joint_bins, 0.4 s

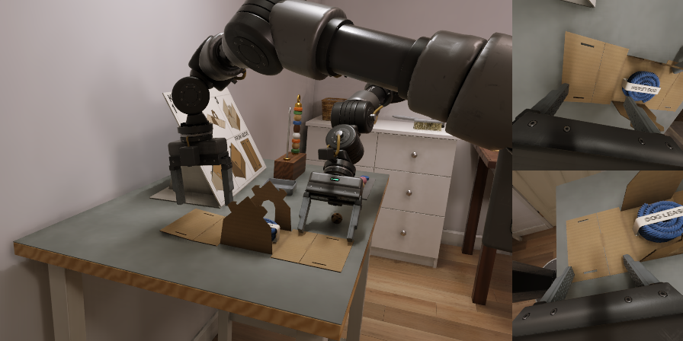R joints 93 24 -112 116 -29 2 -102, 413 19 17, -13 66 -74, 98 19 0, 90. L joints 106 0 -130 52 -72 45 61, 632 141 70, -14 -3 -99, -97 -19 15, 100. Torso joints 617. Camera 112 774 346, 51 -82 -25, -84 -54 4

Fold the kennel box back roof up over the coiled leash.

128 128 128 128 128 128 128 209 113 130 131 124 143 102 133 233 128
